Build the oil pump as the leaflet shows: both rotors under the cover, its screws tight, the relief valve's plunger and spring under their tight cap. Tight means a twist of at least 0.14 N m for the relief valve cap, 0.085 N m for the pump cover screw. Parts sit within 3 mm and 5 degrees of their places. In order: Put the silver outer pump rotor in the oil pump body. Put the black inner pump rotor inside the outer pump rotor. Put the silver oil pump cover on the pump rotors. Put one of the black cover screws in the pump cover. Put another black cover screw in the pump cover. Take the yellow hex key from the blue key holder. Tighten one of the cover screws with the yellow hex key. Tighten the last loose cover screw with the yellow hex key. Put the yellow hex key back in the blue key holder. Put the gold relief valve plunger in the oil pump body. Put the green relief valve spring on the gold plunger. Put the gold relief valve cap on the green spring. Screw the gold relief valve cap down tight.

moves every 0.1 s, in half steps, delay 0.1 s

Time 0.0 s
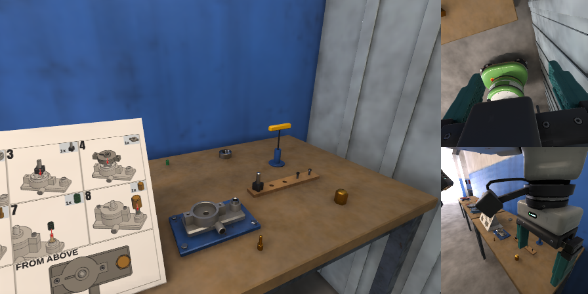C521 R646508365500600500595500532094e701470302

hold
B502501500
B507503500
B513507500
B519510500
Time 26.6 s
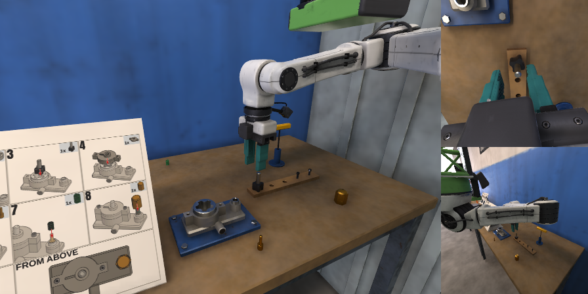C521 R521569381500600500446500584035e604495394

R509522509
hold
R502504500
R500500500e498492500
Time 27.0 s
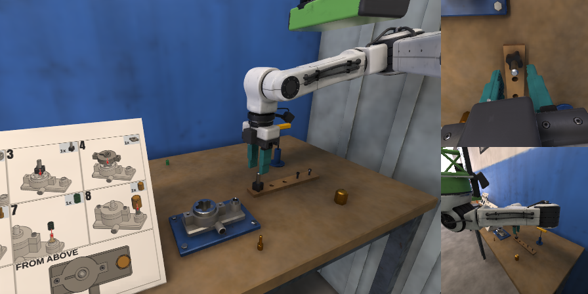C521 R523573383500600500445500584035e607498394

hold
hold
R500506500
R500516500
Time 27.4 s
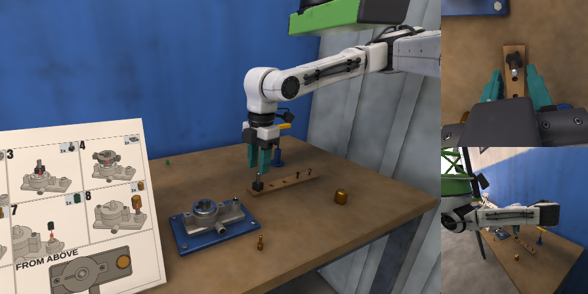C521 R523573383500600500445500584035e607497394

R500524500
R502528500
R502526500e496510502
R500522500
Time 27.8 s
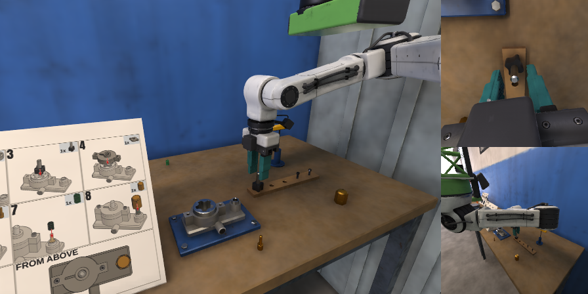C521 R523578383500600500445500584035e607500394

R500516500
R500512500
hold
hold
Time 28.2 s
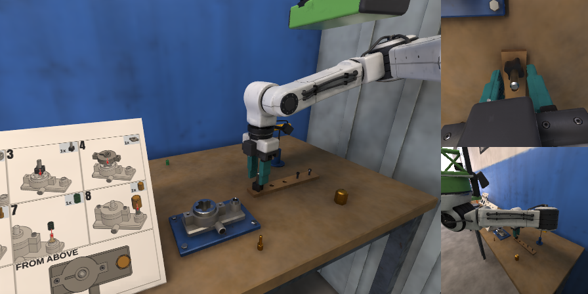C521 R523581383500600500445500584035e606502394

R500500498500500500464
hold
hold
hold
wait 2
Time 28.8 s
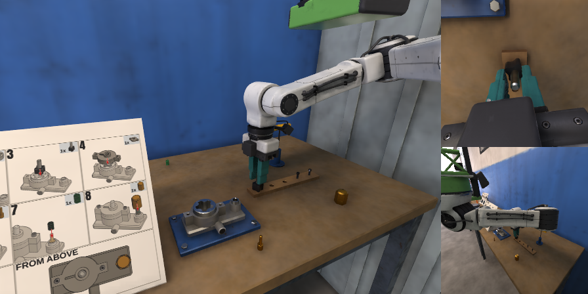C521 R523581383500600500445500584018e606502394

hold
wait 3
R500492502
R500486502
R502482500
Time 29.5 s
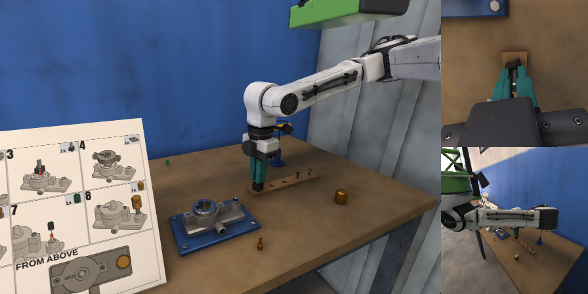C521 R523581383500600500445500584011e606502394

R500480500
R498472500500502500500
R496462496500506500500
R487450489500510500500
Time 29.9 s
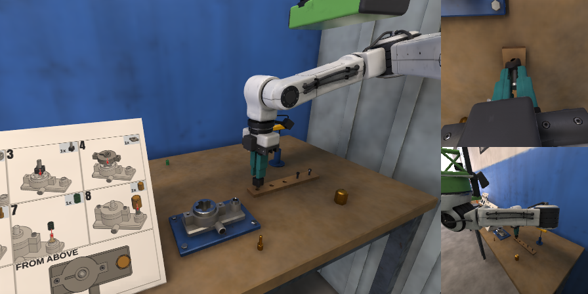C521 R523577383500600500446500584011e607499394

R478442480500512500500
R463448466500514498500
R454464457500514500500e443476510
R447478450500514500500
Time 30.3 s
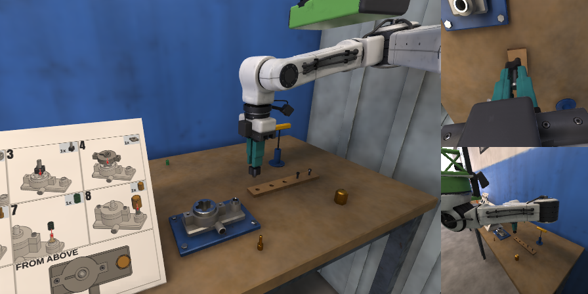C521 R519566379500600500453500588011e602493395

R447484448500514500500
R445488448500514500500
R445492448500514500500
R447494446500514500500
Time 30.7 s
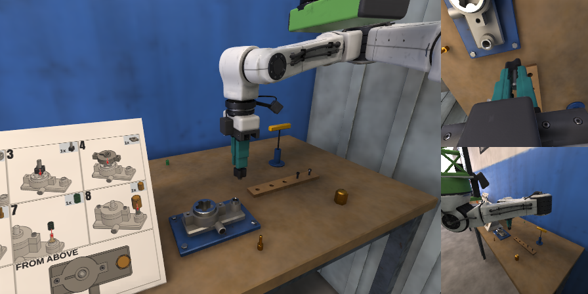C521 R507562368500600500462500593011e587491397

R448496444500514500500e426498500
R448500444498514502500
R447504446498514502500
R456510455500512500500
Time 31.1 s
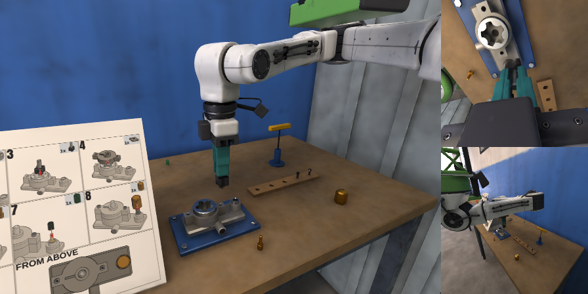C521 R496561357500600500473500596011e571491397

R467510466502510500500
R480512480500508500500
R489512489e484504496
R496508496
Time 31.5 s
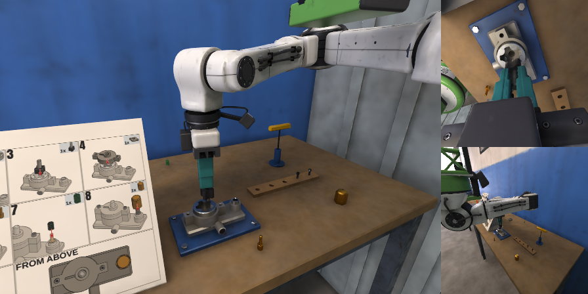C521 R488564349500600500480500598011e560494395

hold
hold
R500500498
R500504498
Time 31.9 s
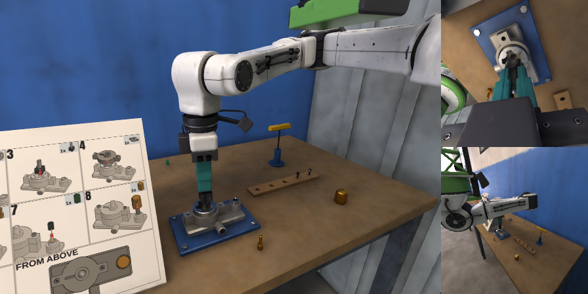C521 R488565349500600500481500598011e559494395

R500506498
R500506498
R498506498
R498506498
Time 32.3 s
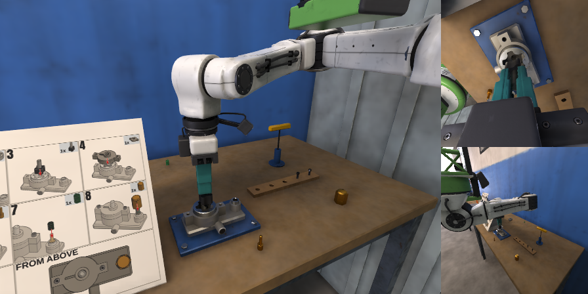C521 R488567348500600500481500598011e559495395

R500506500
R500504500
R500502500
hold
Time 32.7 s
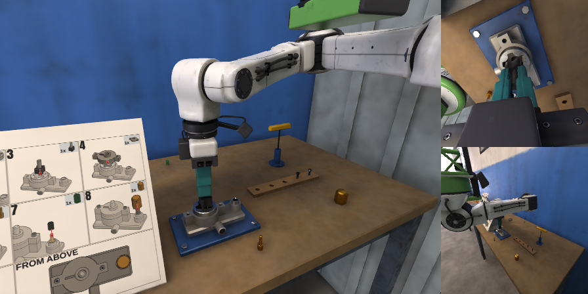C521 R488568348500600500480500598011e559496395

hold
R500500500500498500500
R500502500
hold
R502500500
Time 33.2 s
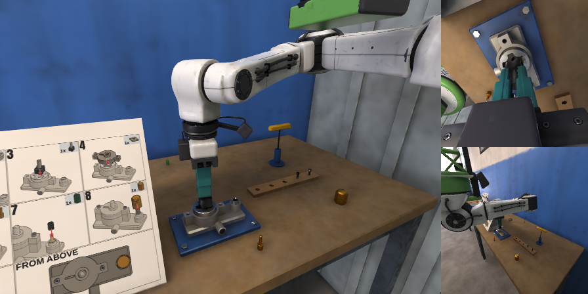C521 R488568348500600500480500598011e559497395

hold
hold
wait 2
R498500502
hold
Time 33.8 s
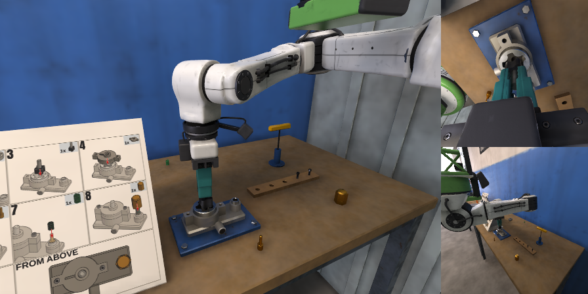C521 R488569348500600500480500598011e559497395

R500500500
hold
R500502500
R500502500
hold
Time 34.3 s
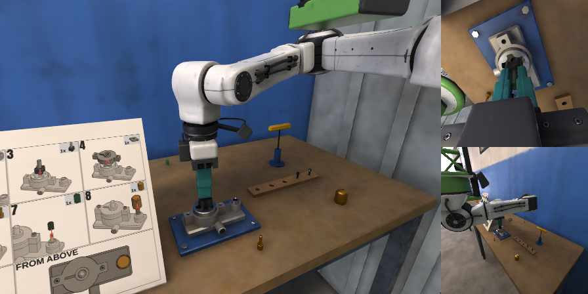C521 R488569348500600500480500598011e559497395

R500500500
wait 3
R502500500
R502502500
R502504500
R500504500
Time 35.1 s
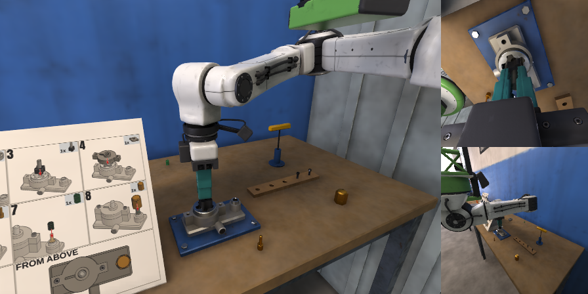C521 R488570348500600500480500598011e559498395

R500506500
R502506500
R502506500
R502504500500498500500
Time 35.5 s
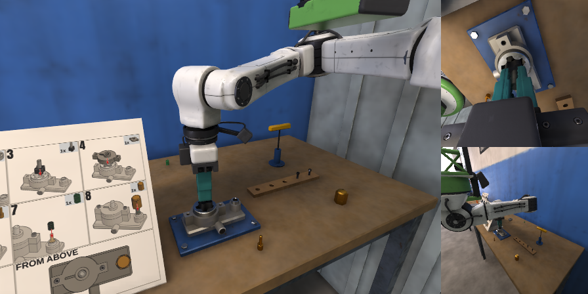C521 R488571348500600500480500598011e559498395

R502506500
R502506500502498500500
R500506500502496498500
R500506500
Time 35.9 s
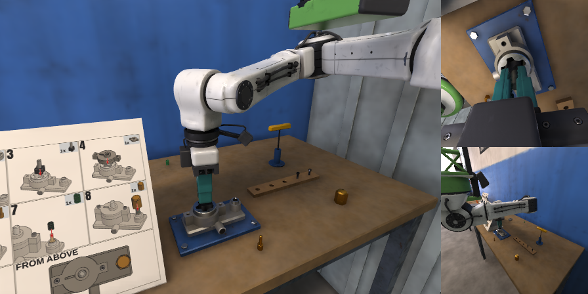C521 R488572348499600500479500598011e559499395

R500506500500498500500
R502504500500498500500
R500504502500498500500
R500504502500498500500
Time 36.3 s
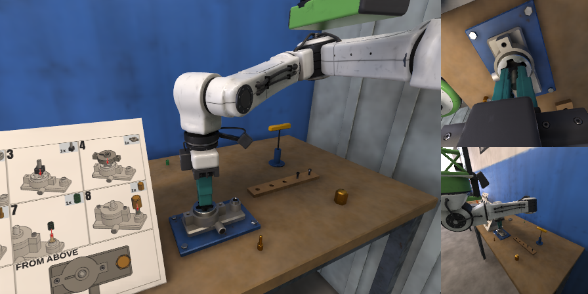C521 R488574348500600500476500597011e559500395

hold
hold
R502502500
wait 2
R500500500500498498519
hold
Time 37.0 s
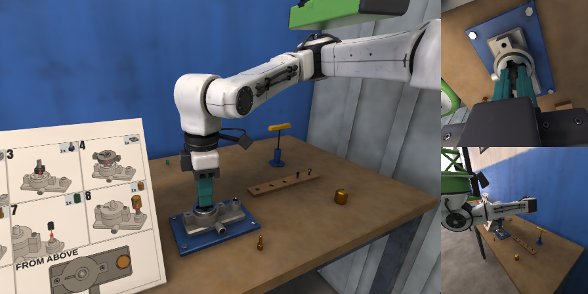C521 R488574348500600500476500597011e559501395

R500500500500500500500
hold
hold
hold
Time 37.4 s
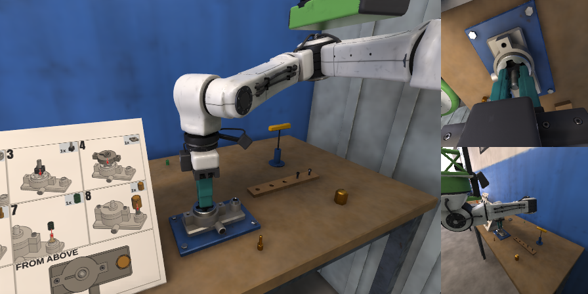C521 R488574348500600500475500597021e559501395

hold
hold
R502480500
R502460500500498500500
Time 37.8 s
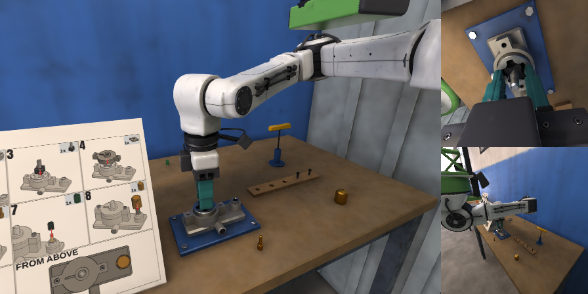C521 R488574348500600500475500597030e559501395

R500450502500486500500e504458500
R499450506500474500500
R499456514500466500500
R496466524500464500500
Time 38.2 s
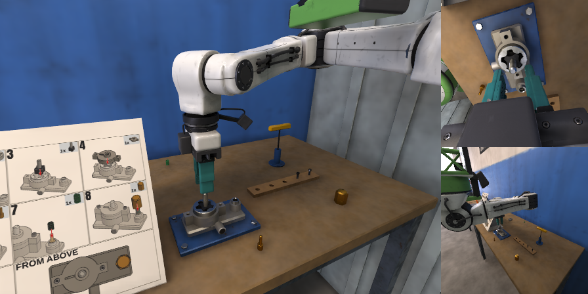C521 R488564349500600500463500593030e560493395

R492478533500462500500
R492488539500460500500
R489494543500460500500
R489498543500462500500e508496501
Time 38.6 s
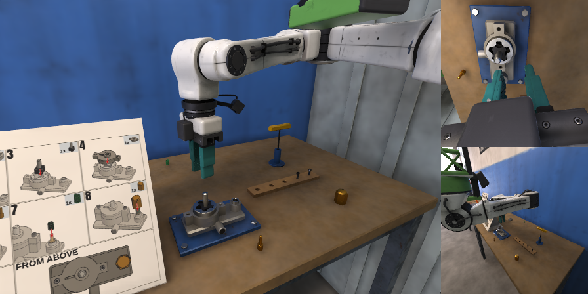C521 R486559357500600500438500578030e563491396

R489502543500462500500
R488502541500460500540
R486502541502460500540
R485502543502462500540
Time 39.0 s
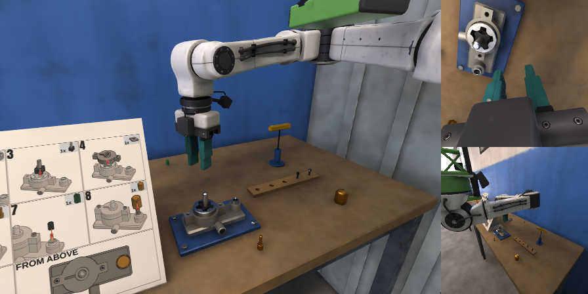C521 R484560366500600500418500557030e564491396

R485504543500462500540
R484504541500460500540e494502499
R480504538500460500540
R476504538502462500536
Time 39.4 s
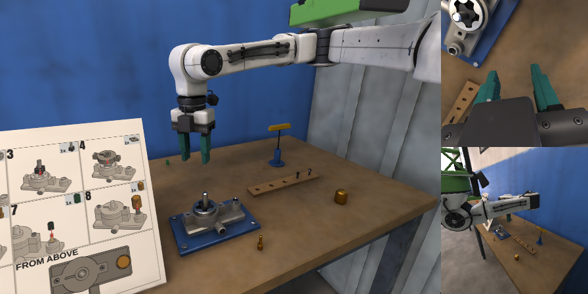C521 R480560374500600500405500531051e564493396

R474506535500462500500
R473506531500460500500
R469508529500460500500
R465510526502462502500e473504493
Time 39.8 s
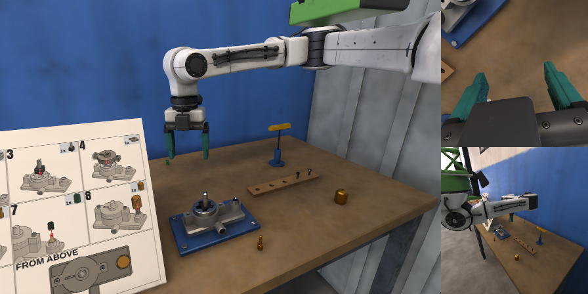C521 R475562382501600499400501503082e560494395

R463510522502462502500
R464510520500460500500
R460510516500460500500
R458512514500462500500
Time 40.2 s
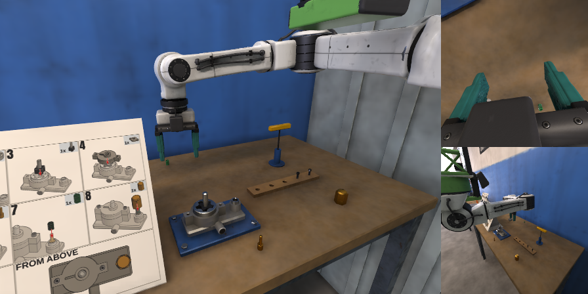C521 R467564387500600499404500474082e553496393

R459512512502462500500
R459512510502460500500e461506486
R459510508500460502500
R459510506500462502500
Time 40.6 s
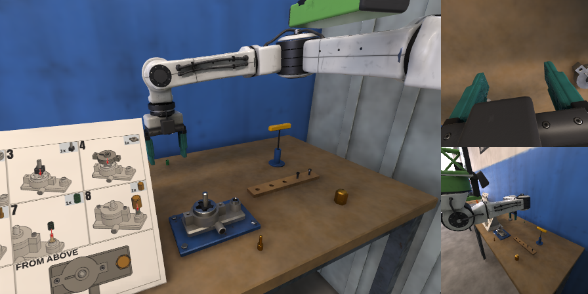C521 R458567389500600500415500447082e544499390

R459514504500462500500
R458512502502462500500
R456512501502460500500
R458510502500462502500
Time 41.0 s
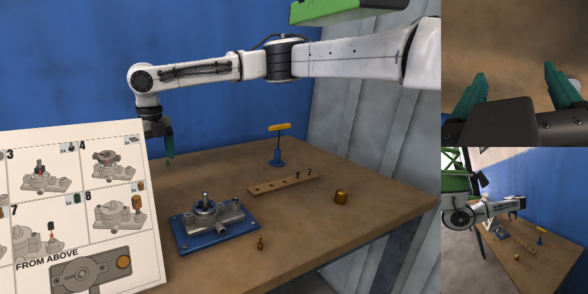C521 R449569390500600500434500425082e535501386

R466510500500468502500e464502480
R474508499500474500500
R480504500500482500500
R486500501500488500500
